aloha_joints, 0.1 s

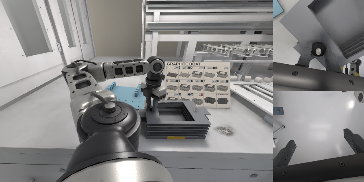R joints 95 18 68 110 78 107 49, 160 -554 1023, 0 0 -100, 0 100 0, 110. L joints 86 115 -80 119 94 -95 -150, 232 497 938, 0 0 -100, 43 -90 0, 29. Torso joints 358. Base. Head 77 28. Camera 61 89 1259, 20 86 -47, 97 -23 0
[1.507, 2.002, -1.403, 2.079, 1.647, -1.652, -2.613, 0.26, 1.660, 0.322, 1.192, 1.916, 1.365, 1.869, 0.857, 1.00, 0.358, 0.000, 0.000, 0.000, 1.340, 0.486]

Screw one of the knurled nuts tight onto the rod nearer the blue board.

[1.494, 2.003, -1.395, 2.079, 1.650, -1.646, -2.439, 0.40, 1.660, 0.322, 1.192, 1.915, 1.365, 1.869, 0.857, 1.00, 0.358, 0.000, 0.000, 0.000, 1.338, 0.486]
